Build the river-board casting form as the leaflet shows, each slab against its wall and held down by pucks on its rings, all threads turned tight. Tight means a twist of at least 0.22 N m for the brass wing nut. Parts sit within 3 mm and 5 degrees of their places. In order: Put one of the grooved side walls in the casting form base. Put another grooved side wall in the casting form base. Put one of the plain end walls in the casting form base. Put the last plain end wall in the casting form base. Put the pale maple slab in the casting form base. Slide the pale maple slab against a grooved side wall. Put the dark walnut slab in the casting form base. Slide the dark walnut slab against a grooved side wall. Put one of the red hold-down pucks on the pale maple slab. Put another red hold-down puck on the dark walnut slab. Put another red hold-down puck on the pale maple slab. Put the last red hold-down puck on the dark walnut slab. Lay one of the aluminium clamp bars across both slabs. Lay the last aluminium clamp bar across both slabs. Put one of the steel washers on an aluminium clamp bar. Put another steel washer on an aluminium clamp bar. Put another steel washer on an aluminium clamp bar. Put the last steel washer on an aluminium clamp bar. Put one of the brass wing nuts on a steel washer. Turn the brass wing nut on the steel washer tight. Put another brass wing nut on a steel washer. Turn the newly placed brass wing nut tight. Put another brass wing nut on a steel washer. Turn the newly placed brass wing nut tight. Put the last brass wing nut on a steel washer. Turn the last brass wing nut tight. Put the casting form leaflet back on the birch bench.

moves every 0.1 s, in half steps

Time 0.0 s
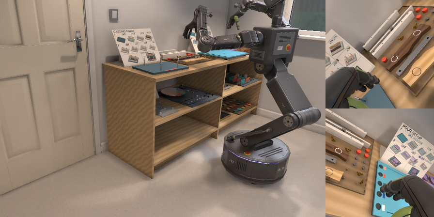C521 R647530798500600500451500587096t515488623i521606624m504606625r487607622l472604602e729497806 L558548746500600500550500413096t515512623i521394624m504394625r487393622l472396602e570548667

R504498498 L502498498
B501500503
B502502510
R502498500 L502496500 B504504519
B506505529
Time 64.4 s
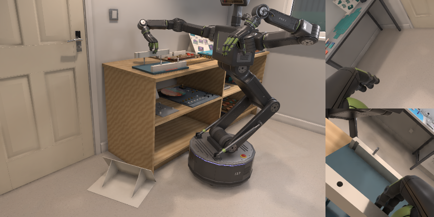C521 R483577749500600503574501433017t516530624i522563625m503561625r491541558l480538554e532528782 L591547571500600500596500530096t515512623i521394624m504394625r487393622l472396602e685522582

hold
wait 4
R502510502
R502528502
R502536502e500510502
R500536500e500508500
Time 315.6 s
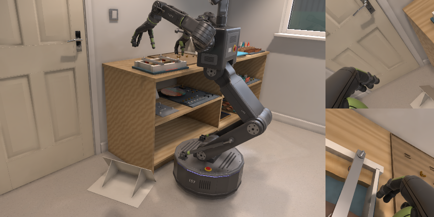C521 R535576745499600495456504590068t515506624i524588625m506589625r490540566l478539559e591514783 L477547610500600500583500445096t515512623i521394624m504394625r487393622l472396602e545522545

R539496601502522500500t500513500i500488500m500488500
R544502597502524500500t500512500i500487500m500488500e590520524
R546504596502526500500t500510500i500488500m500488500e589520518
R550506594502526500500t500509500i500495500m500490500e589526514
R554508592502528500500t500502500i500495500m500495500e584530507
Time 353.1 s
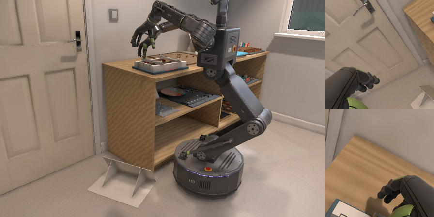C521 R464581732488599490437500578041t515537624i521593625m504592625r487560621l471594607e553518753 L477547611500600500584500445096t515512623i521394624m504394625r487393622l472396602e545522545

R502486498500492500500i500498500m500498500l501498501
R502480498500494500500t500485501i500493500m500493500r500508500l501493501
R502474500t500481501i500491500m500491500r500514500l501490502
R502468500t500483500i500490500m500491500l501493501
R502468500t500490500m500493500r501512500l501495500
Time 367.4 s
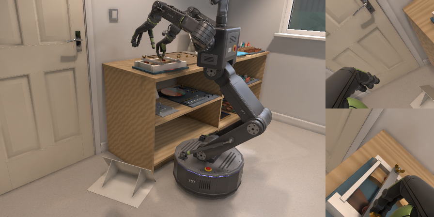C521 R498576697499600499422500562007t515535624i523554625m507559625r489542556l478542551e554506747 L477547610500600500584500445096t515512623i521394624m504394625r487393622l472396602e545522545

hold
R502498502
hold
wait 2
R504498504
R506498505
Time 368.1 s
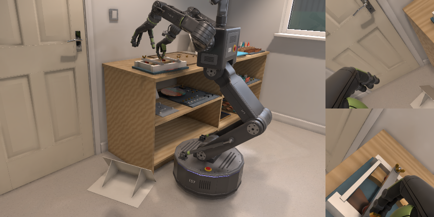C521 R499576698499600499422500562007t515535624i524554625m507559625r489542556l478542551e554506748 L477547610500600500584500445096t515512623i521394624m504394625r487393622l472396602e545522545

hold
hold
hold
R500500500500504500500
R500504500500510498500
R498504500498512498500
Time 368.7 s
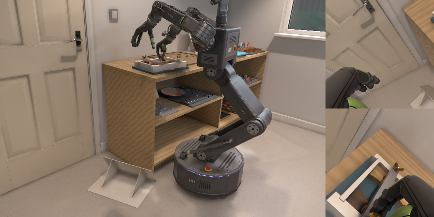C521 R499577698500600499424500565007t515535624i523554625m507559625r489542556l478542551e554506747 L477547610500600500584500445096t515512623i521394624m504394625r487393622l472396602e545522545

R498504498498510498500e489516493
R500504500500508500500e488524499
R502506500500506500500e490522501
hold
hold
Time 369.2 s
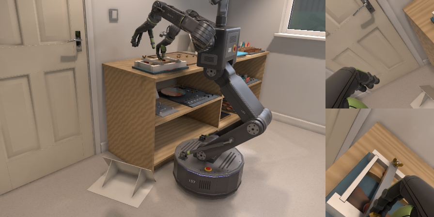C521 R499578697501600498429502570007t515535624i523554625m507559625r489542556l478542551e551511747 L477547610500600500584500445096t515512623i521394624m504394625r487393622l472396602e545522545

hold
R500500502t501508497m499494497e498510504
R500504504498500500500e495520508
R502506504e495522508
R502506502e494520503
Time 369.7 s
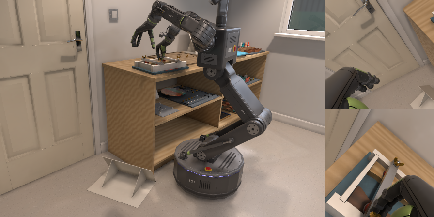C521 R498579697501600497429502570007t515535624i524554625m506559625r489542556l478542551e551514748 L477547610500600500584500445096t515512623i521394624m504394625r487393622l472396602e545522545

hold
hold
hold
R502504500t500511497i499497498m500493497r500500501l501499501e496510500
R502508500t501520493i498492497m500489495e494520501
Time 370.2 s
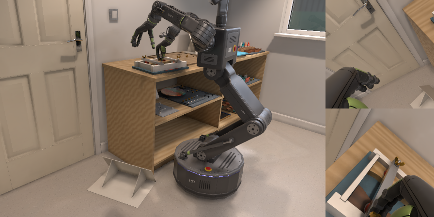C521 R498580697501600497429502570006t515535624i523554625m506559625r489542556l478542551e550516749 L477547610500600500584500445096t515512623i521394624m504394625r487393622l472396602e545522545

R502510502t503530487i497487494m499484492
R502508502
Rr500501499l500501499
R502502502t503531485i498487494m501483491
Rt502529486i498488495m501484492
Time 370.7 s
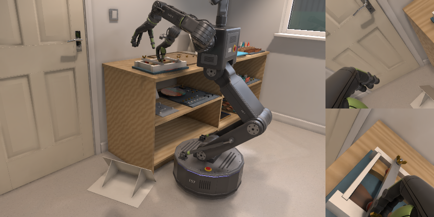C521 R498582697501600498429502570004t516536624i523553625m506558625r490543557l478542551e550518749 L477547610500600500584500445096t515512623i521394624m504394625r487393622l472396602e545522545

Rt502531484m499483491
Rt501526488i498491496m496486493
Rt501509497i499496498m502495498
Rt501498500i500500499m505501500
Rt501496500i500503500m503503500
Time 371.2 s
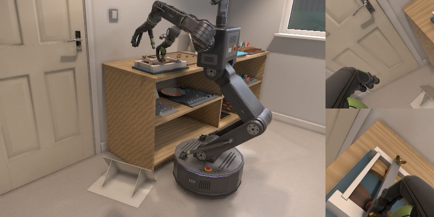C521 R499582697501600498429502570006t516535624i524553624m508559625r490543556l478542551e550518749 L477547610500600500584500445096t515512623i521394624m504394625r487393622l472396602e545522545

R500500500t500495500i500505500m502505500
Rt499489501i501515501m501511500r500498503l501498503
Rt499492501i500514501m499509500r500499503l500499503
Ri500509501m498505500r500498507l501498505
Rt500499500m498500500l500499503
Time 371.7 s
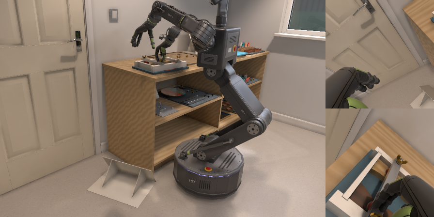C521 R498582697501600497429502570029t515525625i524568625m508570625r490541560l478540554e550519749 L477547610500600500584500445096t515512623i521394624m504394625r487393622l472396602e545522545

Rr500500504
Rm499499500r500500502l500500502
Rr500500502
hold
Rl500500502
Rr500500501
R502496502
R502478502l501499501
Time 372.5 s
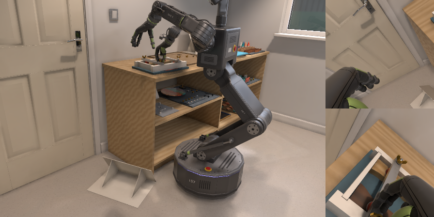C521 R498582697501600497429502570029t515525625i524568626m507569625r490541566l478540559e550518749 L477547610500600500584500445096t515512623i521394624m504394625r487393622l472396602e545522545

R502460500500496500500
R502466500500480502500
R502484500500460502500
R504494500500450500500
R504496500500444500500
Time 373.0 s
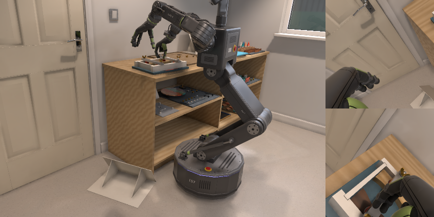C521 R499576697501600498413502550029t515525625i524568626m507569625r490541566l479539560e554516755 L477547610500600500584500445096t515512623i521394624m504394625r487393622l472396602e545522545

R504496498500442502500e526504537
R502496498500444502500
R504494498500444502500
R504496498500442502500
R504496500500442500500
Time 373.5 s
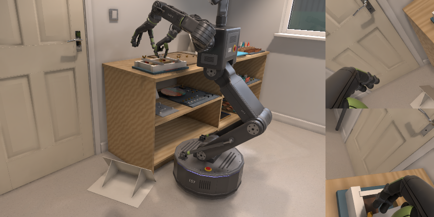C521 R499575696500600499400500497029t515525625i524568626m507569625r490541566l479539560e561520765 L477547610500600500583500445096t515512623i521394624m504394625r487393622l472396602e545522545

R504496500500444500500
R502496500498444500500e518516522
R502496500498442500500
R502496500500442502500
R502496500500442502500
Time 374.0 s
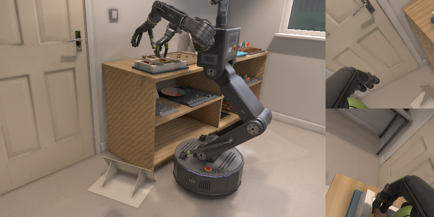C521 R500574696500600499416499446029t515525625i524568626m507569625r490541566l479539560e566525771 L477547610500600500584500445096t515512623i521394624m504394625r487393622l472396602e545522545

R502496500500442500500
R502496500500442500500
R504496498500442500500
R504496498500444500500
R502496500500446500500
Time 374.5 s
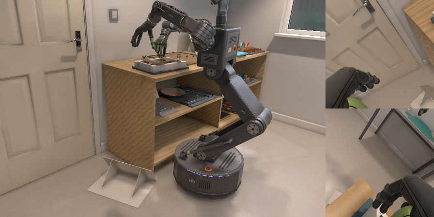C521 R500574696500600499456499410029t515525625i524568626m507569625r490541566l479539560e562535770 L477547610500600500584500445096t515512623i521394624m504394625r487393622l472396602e545522545

R500496500500448502500
R502496500500456502500e475508475
R502496500500466500500
R502496500500476500500
R502498500500484500500
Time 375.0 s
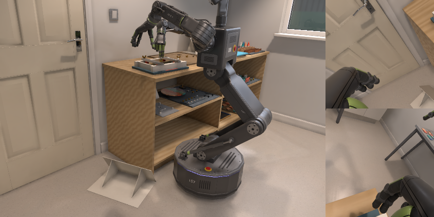C521 R500573695500600499491499400029t515525625i524568626m507569625r490541566l479539560e557538765 L477547610500600500584500445096t515512623i521394624m504394625r487393622l472396602e545522545

hold
hold
Ri500501500
Rt515506500i501510501m500505502r500499501
Rt538524492i502535498m500522504r500500517l500499504
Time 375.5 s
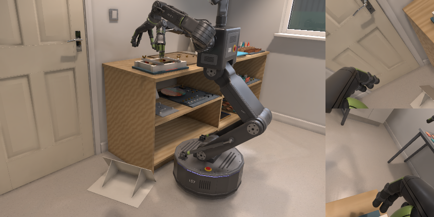C521 R500573695500600499494499400030t523527625i524574626m507571626r490540567l479539560e557538764 L477547610500600500584500445096t515512623i521394624m504394625r487393622l472396602e545522545

Rt550544477i503559484m499555498r496526548l496508529
Rt537558462i502558475m498570483r492578547l487542544
Rt504560455i500538478m498561473r493598517l479577524
Rt487541469r496577488l481572501
Rt488518487i500506494m499508493l493537490
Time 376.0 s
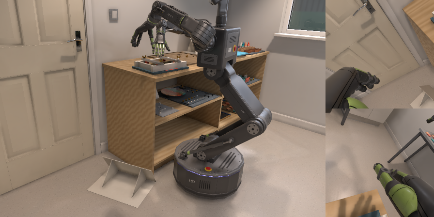C521 R500573695500600499494499400029t560602575i526640602m505652604r482636606l458612595e557538764 L477547610500600500584500445096t515512623i521394624m504394625r487393622l472396602e545522545

Rt497500501i497491508m499491507r500509492l499511493
Rt498486510i491463523m499450522r501482511l501495503
Rt490472513i491430526m500409502r504429513l508461511
Rt478460508i495423515m502407464r507404480l517429492
Rt467455496i499443501m503442453r507424454l517433466
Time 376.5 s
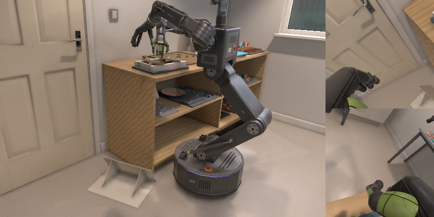C521 R500573695500600499494499400000t543571588i517567629m505550598r488554604l462554597e557538764 L477547610500600500584500445096t515512623i521394624m504394625r487393622l472396602e545522545

Rt476468493i501470496r504468452l518466457
Ri500491498l507494473
Rt494496497i500495498m500499494r500500492
R502502500t497498499i500497499m500500495l501500497
R502512502l500500499
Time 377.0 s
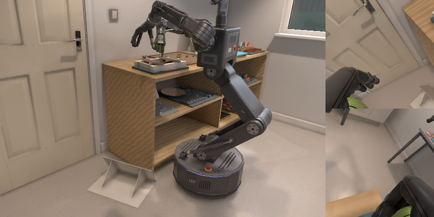C521 R500574695500600499494499400000t522546581i517548624m506543575r490540567l478539560e557538764 L477547610500600500584500445096t515512623i521394624m504394625r487393622l472396602e545522545

R502524502t498498499i500499500l500500499
R502530502i500499500
R502530502
R502522502
R500514502i500501500
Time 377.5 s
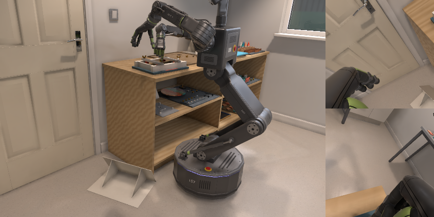C521 R500581696500600499494499400000t521544580i517547624m506544574r490540566l478539560e557543765 L477547610500600500584500445096t515512623i521394624m504394625r487393622l472396602e545522545

R486506500
R474502503
R470502517i499502501
R475500529e493492493
R486498537i499502501
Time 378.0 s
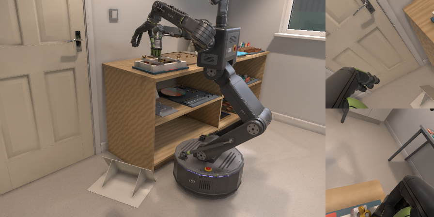C521 R494582699500600499494499400000t521544580i517550625m506544574r490540566l478539560e555543762 L477547610500600500584500445096t515512623i521394624m504394625r487393622l472396602e545522545

R502498538
R519498532i500498499
R530498523i500497499
R535498510i500498499
R537498494i500497499
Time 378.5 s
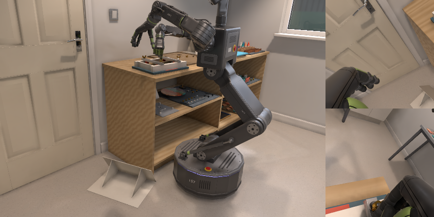C521 R499582704499600500494500400000t521544580i517550625m506544574r490540566l478539560e560543768 L476547610500600500584500445096t515512623i521394624m504394625r487393622l472396602e545522545

R532500479
R524502468i500499500
R508502465i500498500
R492502465i500499500
R479500472e477492475
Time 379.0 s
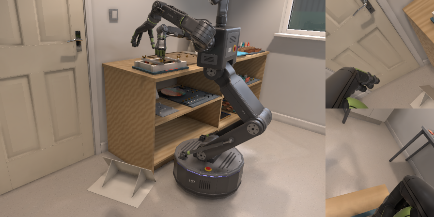C521 R501582697500600500494500400000t521544580i518543623m506544574r490540566l478539560e559544767 L477547610500600500584500445096t515512623i521394624m504394625r487393622l472396602e545522545

R470498483i500501500
R462498500
R460500518i499504501
R472502531i499502501
R488500539i499503501
